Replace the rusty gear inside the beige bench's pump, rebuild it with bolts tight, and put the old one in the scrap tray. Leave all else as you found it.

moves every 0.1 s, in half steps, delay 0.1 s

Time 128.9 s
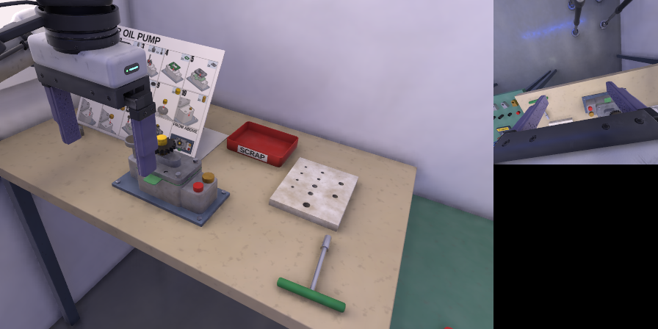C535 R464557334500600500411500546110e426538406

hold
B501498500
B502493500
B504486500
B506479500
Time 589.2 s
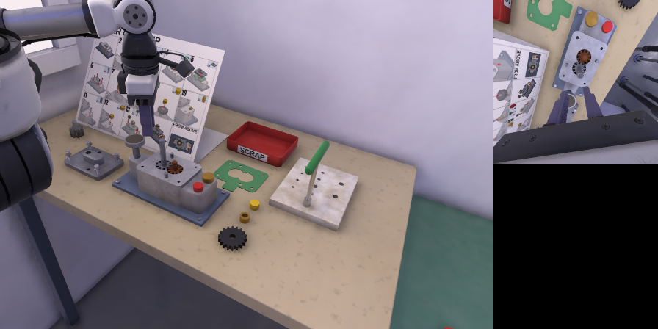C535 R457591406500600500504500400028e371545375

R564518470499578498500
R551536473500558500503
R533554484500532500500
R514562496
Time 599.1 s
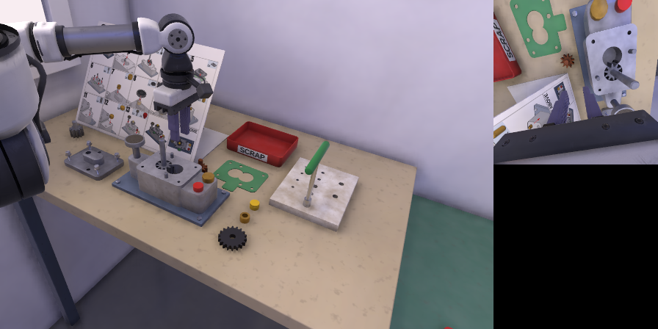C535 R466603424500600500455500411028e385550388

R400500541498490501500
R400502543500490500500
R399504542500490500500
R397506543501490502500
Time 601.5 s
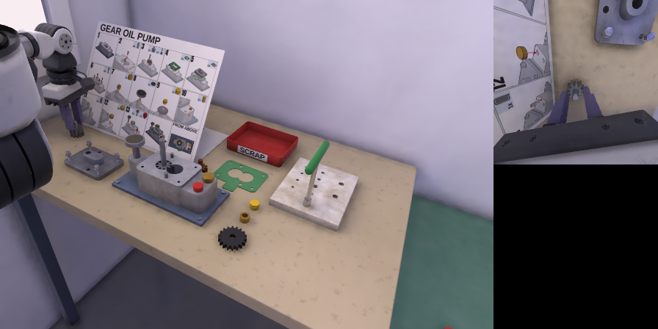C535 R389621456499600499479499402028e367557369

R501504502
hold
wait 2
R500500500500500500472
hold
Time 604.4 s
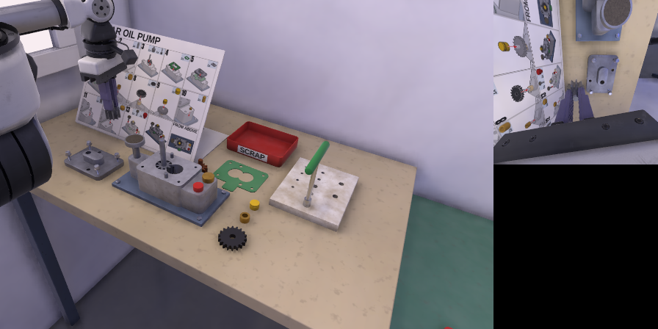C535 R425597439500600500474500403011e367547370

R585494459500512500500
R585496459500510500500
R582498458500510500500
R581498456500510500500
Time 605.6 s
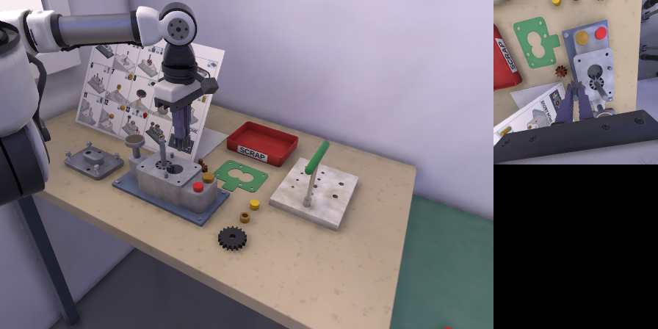C535 R472596411499600500455500411011e385546388

R488504439
R488512458
R491520478
R493520493
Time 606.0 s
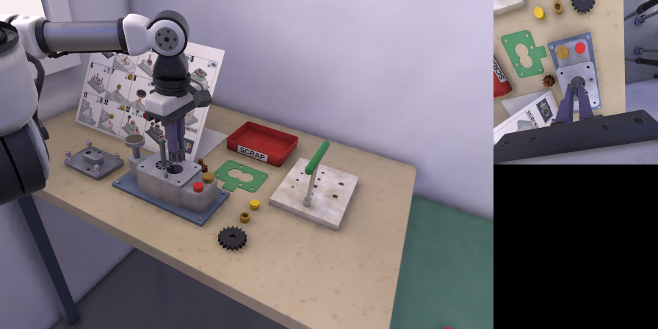C535 R470598400500600500454500411011e381547385

R496514500
R497510502
R498508501
R498508501
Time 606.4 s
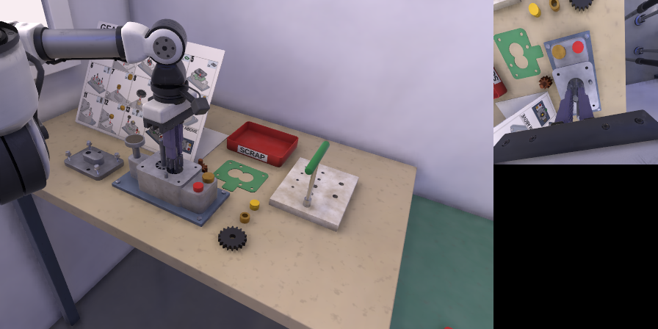C535 R469601400500600499454500411011e380548384

R500508500
R500506500
R500504500
hold
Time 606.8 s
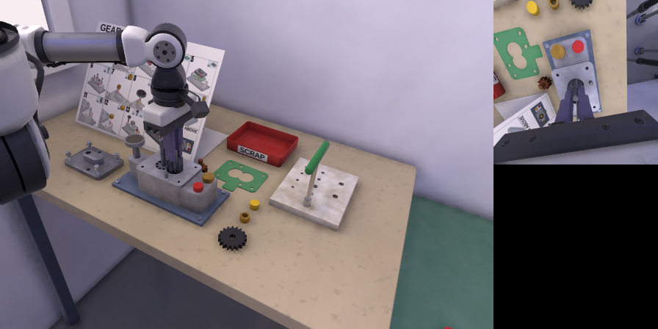C535 R469603400500600499454500411011e380549384

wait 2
R498500501
hold
R498502501
hold
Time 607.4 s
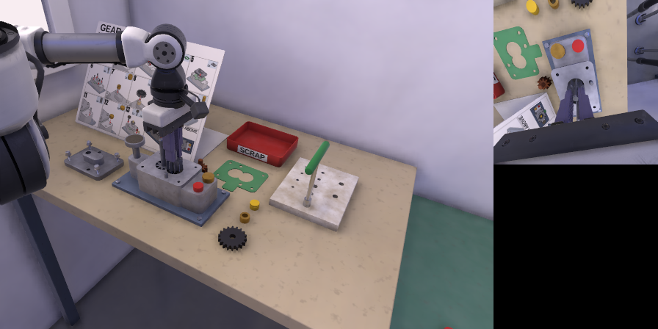C535 R469603400500600499454500411011e380549383

R500502500
R502502499
R502504499
R500504500
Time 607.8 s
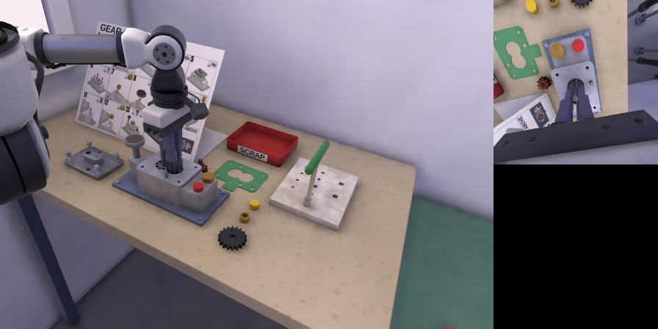C535 R469604400500600499454500411011e380550383

R498506501
R498506501
R500508500
R500508500
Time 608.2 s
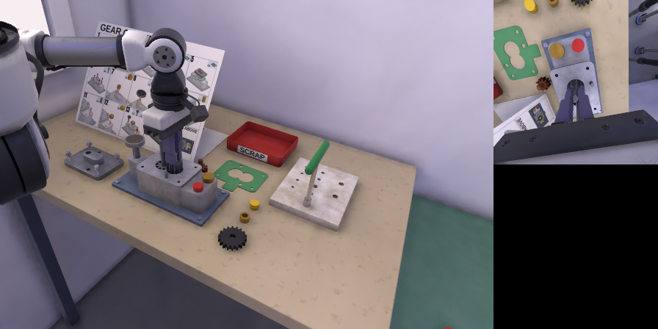C535 R469605400500600499454500411011e380550383

R502508499
R502508499
R500508500
R500508500
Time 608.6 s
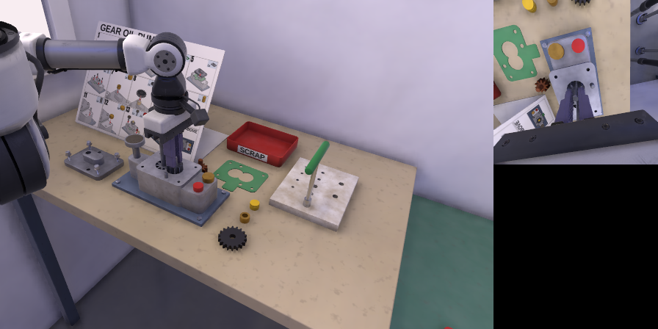C535 R469607400500600499454500411011e380551383

R500506500
R500506500
R498506501
R500506500
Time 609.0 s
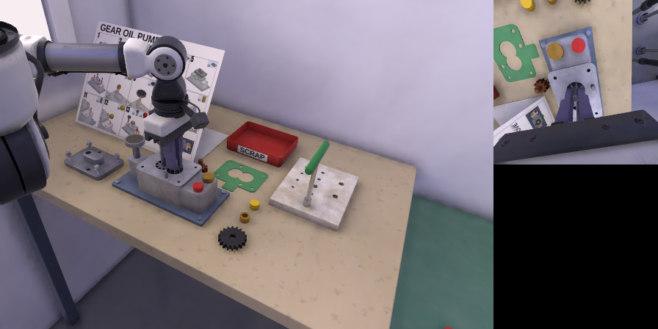C535 R469609400500600499454500411011e380552383

R500506500
R500506500
Re502510503
R500502500
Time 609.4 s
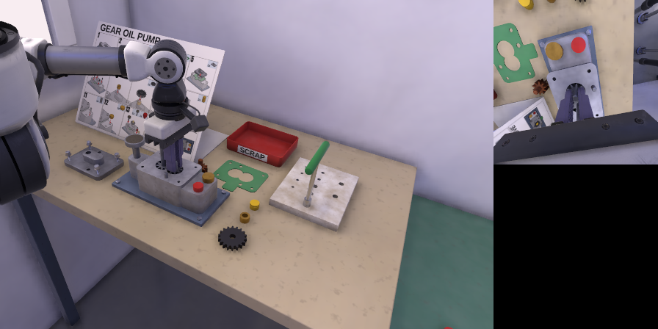C535 R469610400500600499454500411011e380553383

hold
hold
R500502500
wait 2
R501504502
hold
R500500500
hold
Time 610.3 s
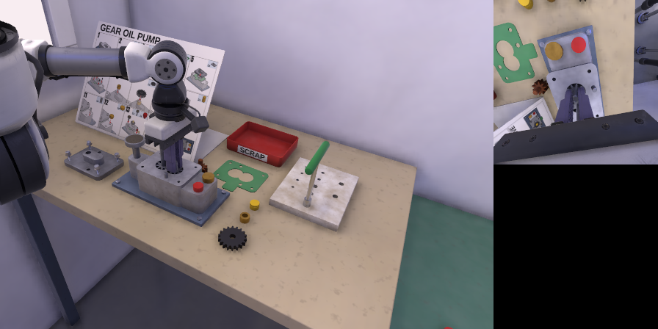C535 R469610400500600499454500411011e380553383

hold
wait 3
R500500500500500500515
hold
hold
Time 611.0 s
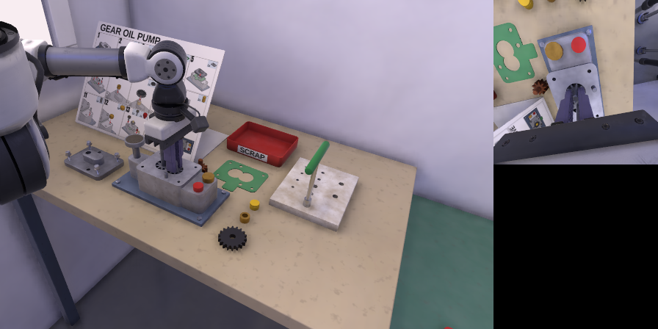C535 R469610400500600499454500411011e380553383

hold
hold
hold
R500494500
R500488500501500502500
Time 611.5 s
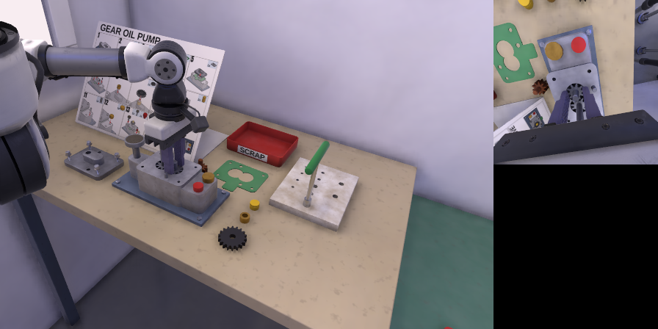C535 R469610400500600499454500411026e380553383

R501476497
R502466496500498500505
R512464500500488500500
R525468506500474500507
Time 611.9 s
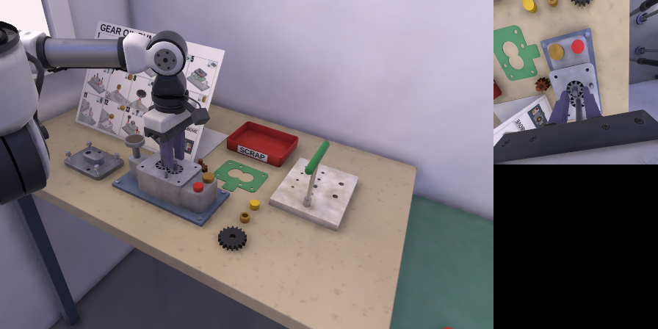C535 R469605400500600500455500411026e380551384

R541480512500456500500
R550490516500442500505
R557494519500436500500
R557492519500436500503
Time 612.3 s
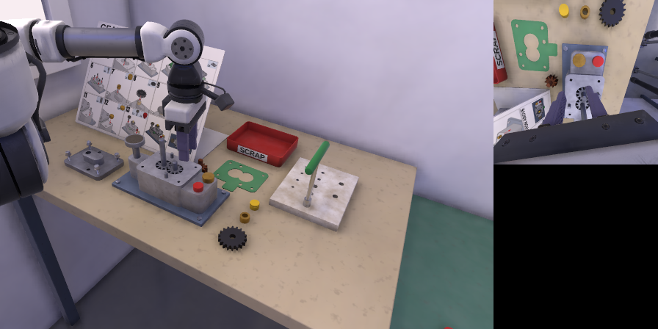C535 R477601402500600500487500401038e387548389

R553498517500436500500
R546506514500434500500e545506526
R541516512502434499500
R537522510502436499503
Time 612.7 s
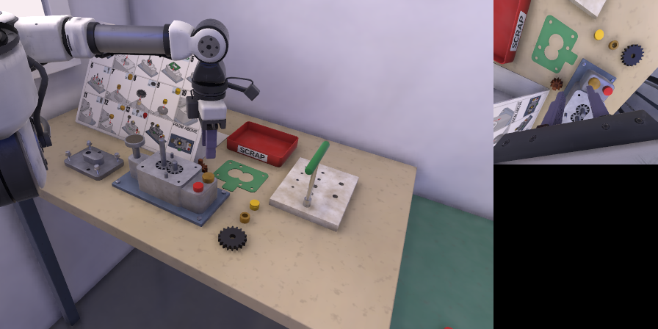C535 R488601406499600499532500405041e397546396

R535524507500436500500
R535524507500434500500
R533524508500434500500
R530528507502438499500
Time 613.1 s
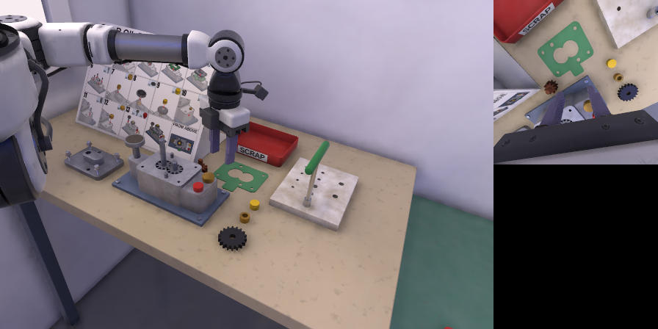C535 R495606407499600499571500430044e404549399

R522538505502454499500e518528506
R513552502500474500505
R506560501500490500500
R503560501
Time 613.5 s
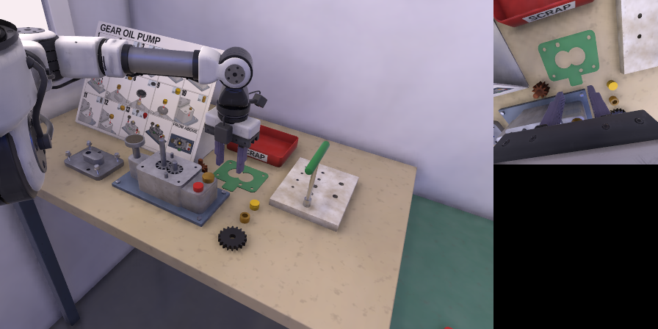C535 R499615408500600499588500452044e409553401

R500550500
R499540498500500500497
R500528500
R500518500
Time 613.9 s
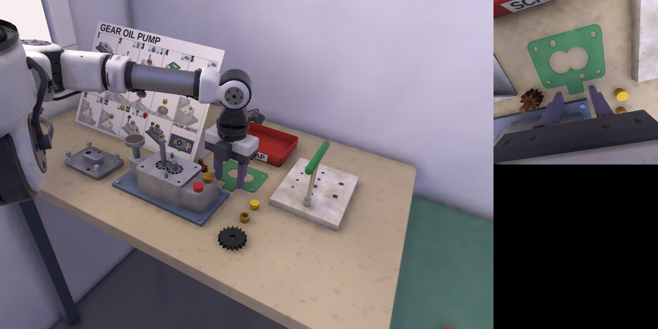C535 R499625408500600500588500453049e409558400

R500510500
R500508500
R500506500
hold
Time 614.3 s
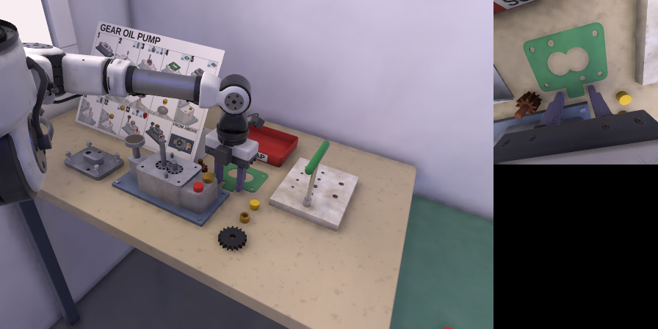C535 R499627408500600500588500452046e410560400

R500502500
hold
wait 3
R498502501
hold
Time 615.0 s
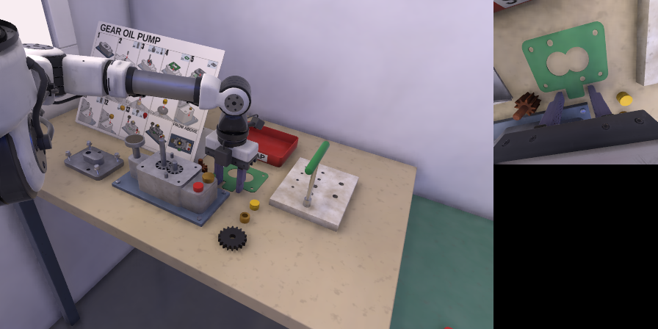C535 R499627408500600500588500452046e410560400

R501504502
R503502501
hold
R500502500
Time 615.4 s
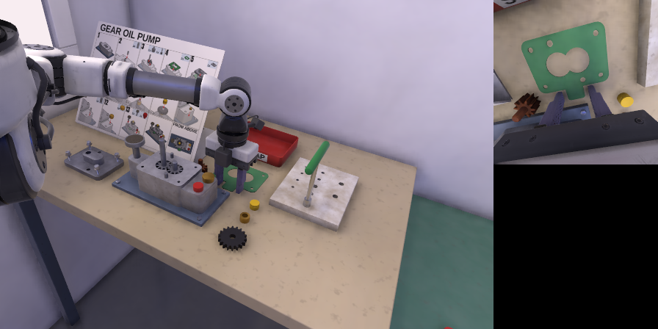C535 R499628408500600500588500452046e410560400

hold
R500502500
R500500500
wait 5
R500500500502500499497
hold
hold
hold
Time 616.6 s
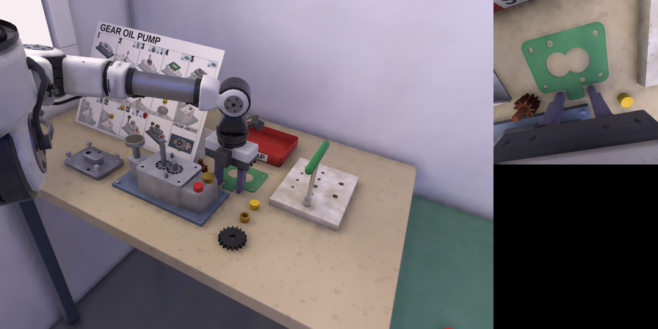C535 R499628408500600500588500452046e410560400

R500500500499500498497
hold
R500500500500500500497
hold
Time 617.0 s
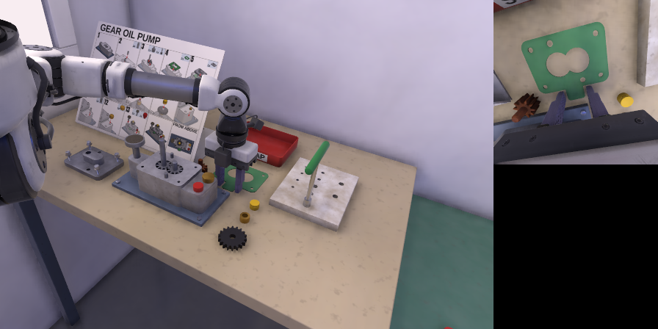C535 R499628408501600500588499452040e409560400

R500500500500500500497
hold
R500500500500500500497
hold
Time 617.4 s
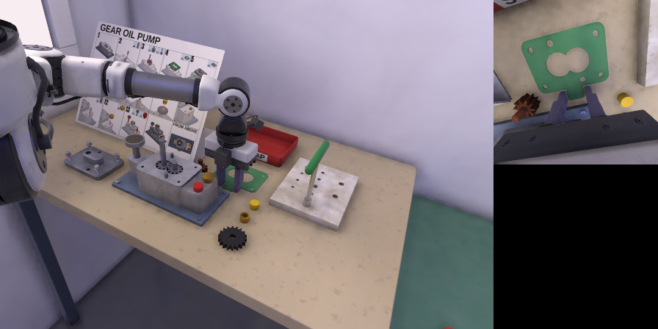C535 R499628408501600500588499452034e409560400

R500500500500500500497
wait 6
R500498500
R498494501
R498490501
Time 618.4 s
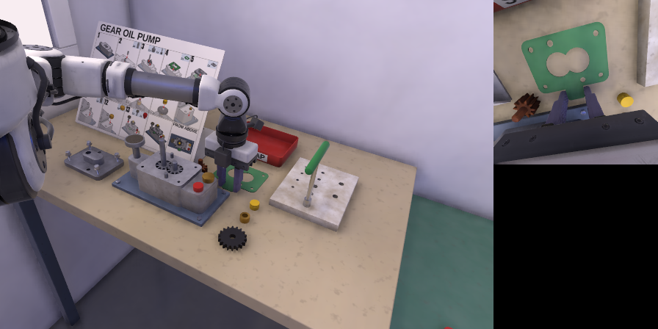C535 R499628408501600500588499452031e409560400

R500486500
R502486499
R502486499
R500486500
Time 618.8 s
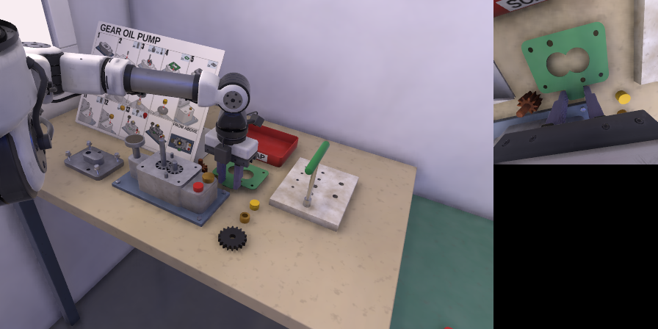C535 R499626409501600500588499453031e409559400

R500488500
R501490502
hold
hold
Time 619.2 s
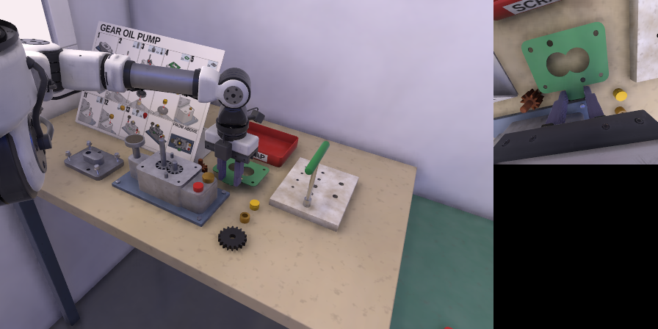C535 R499623409501600500588499452031e409558400

hold
R500496500
R499490498
R499480498
R499472498
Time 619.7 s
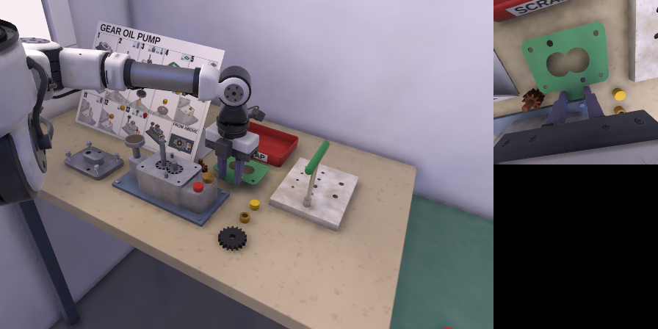C535 R499622409501600500588499452031e409557400

R500460500
R501448502
R501436502
R500428500
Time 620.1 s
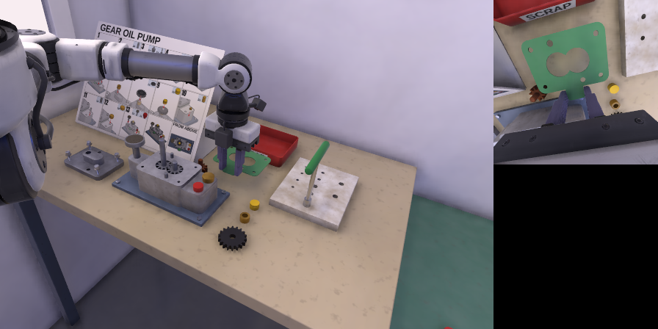C535 R499614409501600500588499452031e409553401

R493426497
R487430494
R476434489
R469440484e474476488
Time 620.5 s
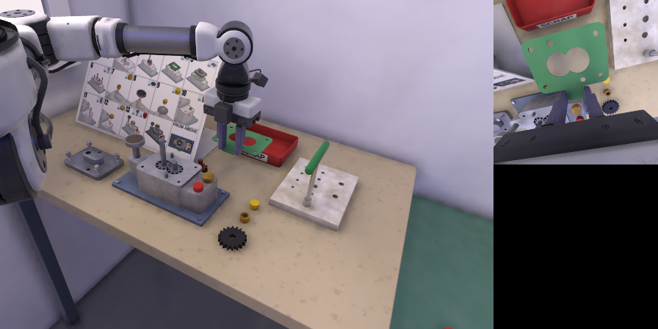C535 R498600408501600500588499452031e408545401

R457456477
R448476469
R439488467500498500500
R438494468
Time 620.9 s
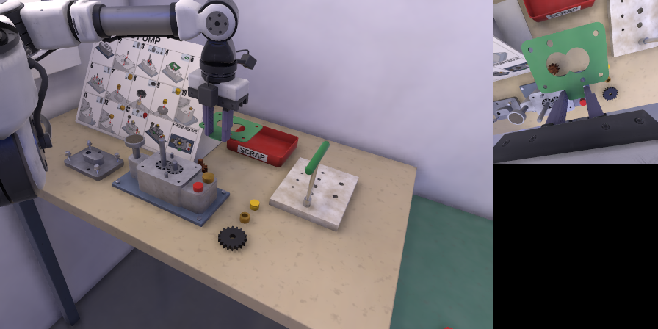C535 R490590404501600500588499453031e400542397

R436496469
R434498470
R434500473
R434500473498498501500e440514453
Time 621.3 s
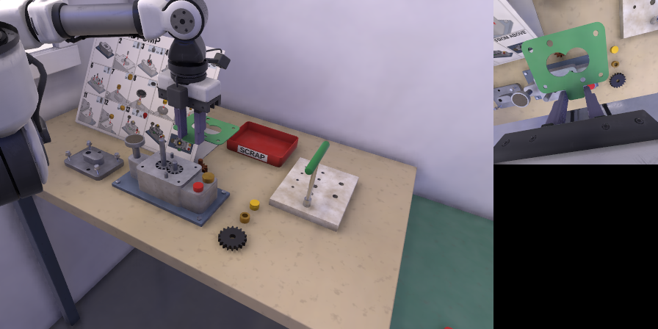C535 R477589397501600501588499453031e387542389

R433500471
R434502473
R449522478
R470540486
